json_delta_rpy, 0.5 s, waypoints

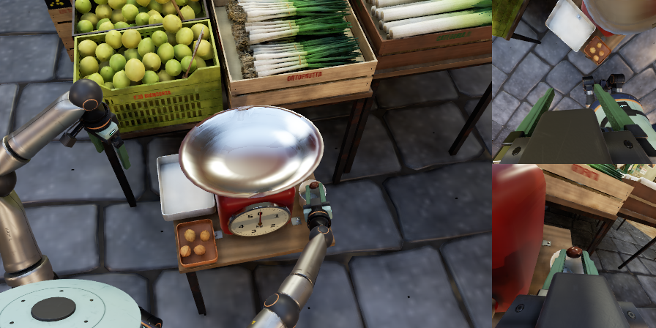R 789 -132 688, 79 49 -37, 59 -78 22, 30. L 396 270 1020, 0 0 -100, 0 -100 0, 80. Camera 42 -389 1983, 45 32 -83, 56 -83 -1

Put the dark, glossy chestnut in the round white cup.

{"right": {"position": {"x": -0.8, "y": -0.6, "z": -21.4}, "rotation": {"roll": 0.2, "pitch": 0.1, "yaw": -0.1}, "grip": 0.01}, "left": {"position": {"x": 0.1, "y": -0.3, "z": -0.2}}}
